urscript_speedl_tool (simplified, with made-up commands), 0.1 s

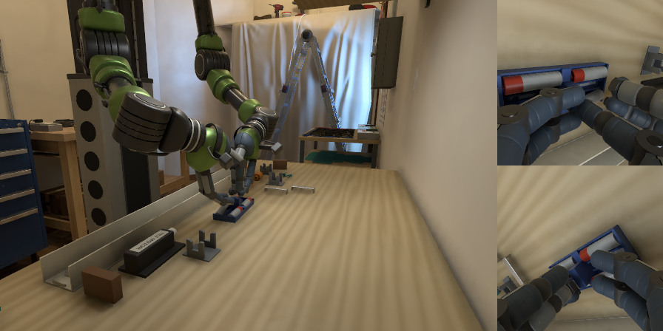R -34 186 568, 37 85 38, -70 53 -48, 18, tips 0 -18 145, 12 17 147, -12 17 146. L -27 195 615, -22 79 -57, -27 -61 -74, 0, tips 0 5 144, 12 -5 146, -12 -5 146. Base. Camera 246, 0 22 97, 100 0 0

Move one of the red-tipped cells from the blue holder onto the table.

right: speedl(in_tool([0.009, 0.022, -0.015, -0.26, 0.19, 0.62]), a=5)
right: rq_move(215)
right: set_thumb([0.000, 0.000, 0.000])
right: set_index([0.000, 0.000, 0.000])
right: set_middle([0.000, 0.000, 0.000])
left: speedl(in_tool([-0.003, -0.022, 0.025, 0.00, 0.01, 0.04]), a=5)
left: rq_move(254)
left: set_thumb([0.000, -0.046, -0.035])
left: set_index([0.000, 0.041, -0.026])
left: set_middle([0.000, 0.043, -0.022])
set_base([0.000, 0.000, 0.00])
